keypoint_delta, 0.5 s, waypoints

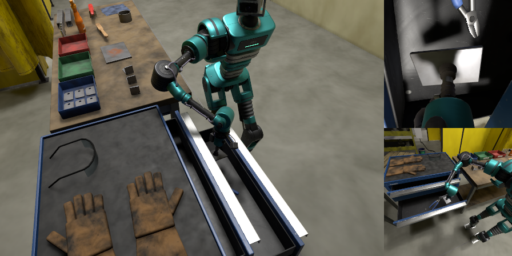R 50 854 718, -20 95 -22, -70 -30 -65, 0. Camera 946, -4 69 72, 100 6 0

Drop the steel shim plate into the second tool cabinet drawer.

R500565500496498496496498496
